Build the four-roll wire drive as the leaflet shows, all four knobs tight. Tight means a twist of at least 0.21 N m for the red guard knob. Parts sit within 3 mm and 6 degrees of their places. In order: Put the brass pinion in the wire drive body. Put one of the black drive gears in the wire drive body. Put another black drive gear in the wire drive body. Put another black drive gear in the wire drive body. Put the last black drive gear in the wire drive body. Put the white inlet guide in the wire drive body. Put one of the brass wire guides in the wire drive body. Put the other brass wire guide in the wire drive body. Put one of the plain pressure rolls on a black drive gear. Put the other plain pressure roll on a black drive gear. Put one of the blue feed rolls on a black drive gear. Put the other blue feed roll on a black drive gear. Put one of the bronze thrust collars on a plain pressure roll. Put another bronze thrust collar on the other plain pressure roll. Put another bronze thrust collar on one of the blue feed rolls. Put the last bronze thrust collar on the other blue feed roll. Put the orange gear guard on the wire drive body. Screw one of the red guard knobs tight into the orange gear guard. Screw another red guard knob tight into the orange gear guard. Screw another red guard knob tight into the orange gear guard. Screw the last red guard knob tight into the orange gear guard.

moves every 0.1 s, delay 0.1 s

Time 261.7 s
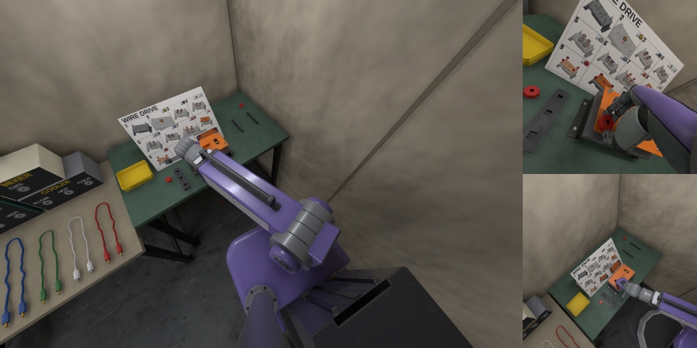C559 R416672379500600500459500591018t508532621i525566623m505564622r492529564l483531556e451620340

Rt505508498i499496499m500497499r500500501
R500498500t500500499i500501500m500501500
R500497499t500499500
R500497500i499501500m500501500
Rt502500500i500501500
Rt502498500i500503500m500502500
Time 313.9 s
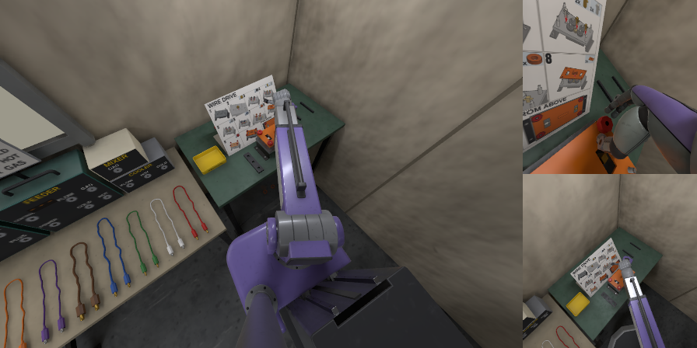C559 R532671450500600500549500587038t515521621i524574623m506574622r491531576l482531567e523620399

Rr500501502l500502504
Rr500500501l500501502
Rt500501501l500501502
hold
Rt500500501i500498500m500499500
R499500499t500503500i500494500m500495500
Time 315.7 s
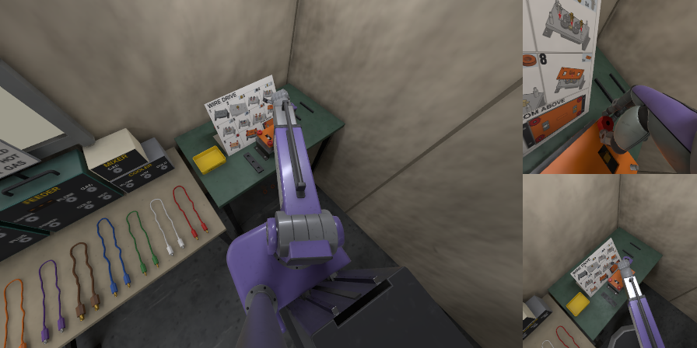C559 R532672450500600500559499581020t513530622i525564623m507564623r492530572l483531562e520620400

R499500499500526500500t507530486r500499496l501500496
R499499498499528500500t509529487i496484496r500499496
R499499498499528500500t511527488m499484493r500499496l500500498
R500499498499529500500t513526489r500500496l500500499
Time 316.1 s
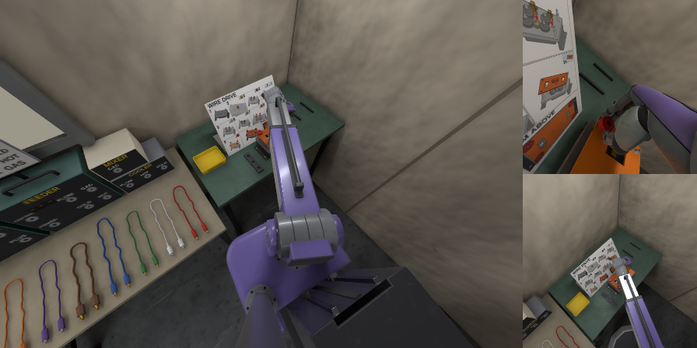C559 R532672450500600500583500555018t507531621i525563623m506565623r492528567l484531558e513620407

R500499498500529500500t516525489i496486496
R500499499500498500500t518524490i497487496m499484493r500500497
Rt520524490i497488497r500500497
Rt522525489
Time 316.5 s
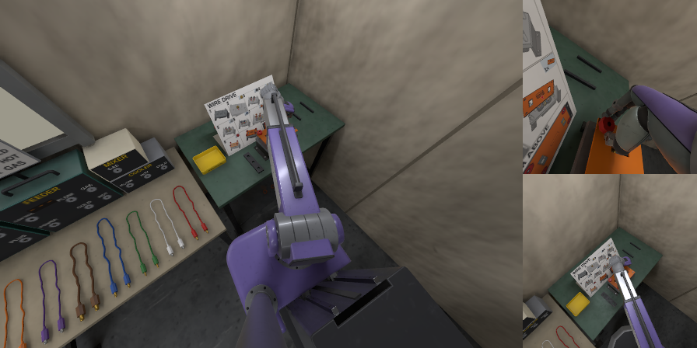C559 R532672451500600500587500549018t507530621i525562623m505564623r492528565l483531557e512621409

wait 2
R499498499t516522492i497488497m500488495
Rt508509498i498495499m500495498r500500499l500501500
R499497499t500499500i500501500m500501500r500500501l500500501
Rr500500501l500500501
R500497499t501499500r500500499l500499500
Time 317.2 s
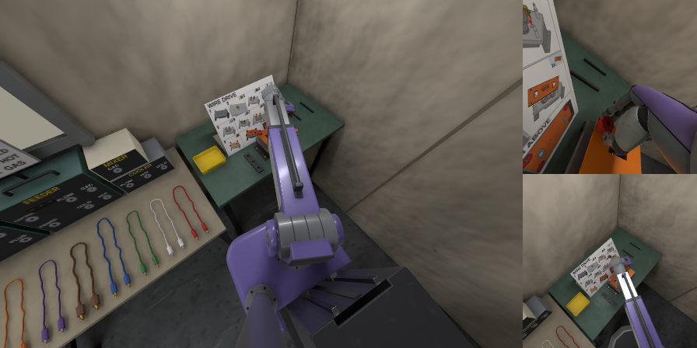C559 R532672451500600500587500550021t507529621i525564623m505566623r492528565l483531557e512620408

Rt501499500i499500500m500500499r500500499
Rt501498500i500501500m500501499
Rt502495500i500509500m500505499r500500503l500500502
Rt505493500i499511499m500508500r500500505l500500505
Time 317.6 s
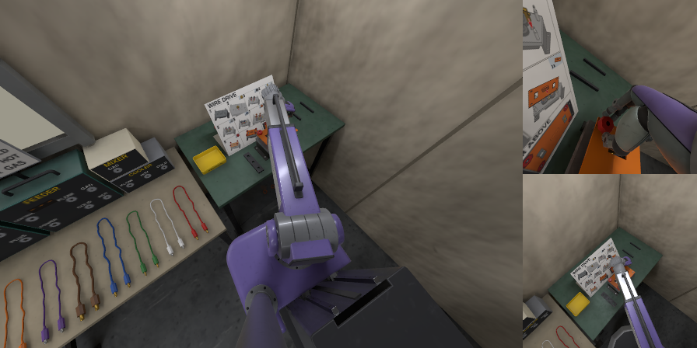C559 R532672451500600500587500549025t508527621i525566623m505568623r492528565l483530556e512620409

R500499499t505495500i499508499m501506500r499502508l500501510
Rt505498500i499502499m501502500r499502508l500502510
Rt503500501i499499500m501499500l499502508
R500499500r500501503l499501505
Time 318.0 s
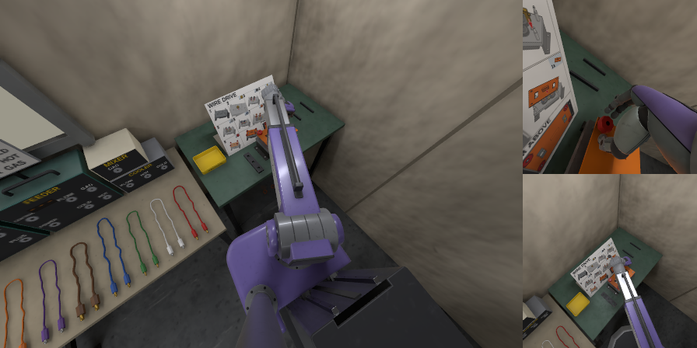C559 R532671451500600500587500549038t514521621i524575623m506574623r491530575l483531566e512620409

Ri500499500r500501502
Rl500501502
R500499499
hold
R500494498
R499485496
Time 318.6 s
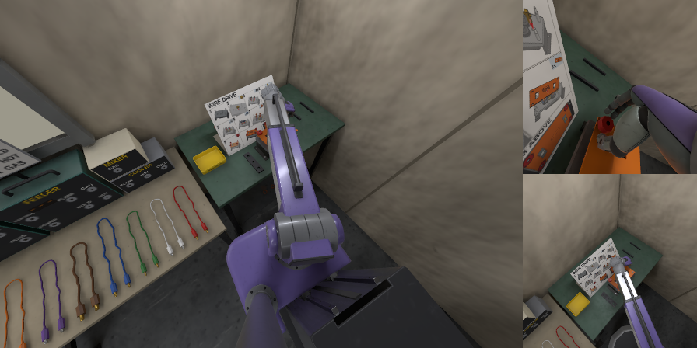C559 R532671451500600500587500549037t514522622i524573623m506573623r491531578l482532570e512619408

R494481485500502500500
R485484468500505500500
R478491453500507500500
R474495444500508500500
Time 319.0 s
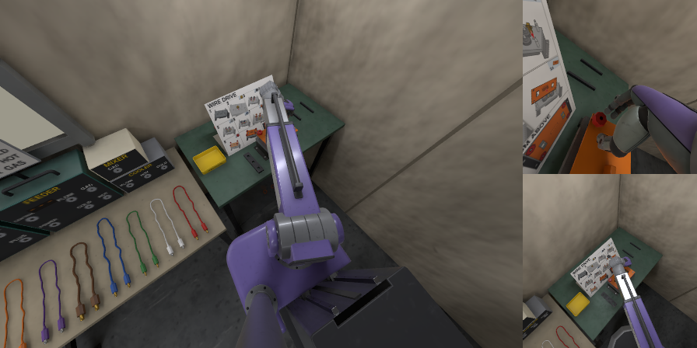C559 R528665443500600500589500546037t514522622i524573623m506573623r491531578l482532570e507615399

R473497441500509500500
R473498440499509501500
R474499443499509501500
R477500449499508500500
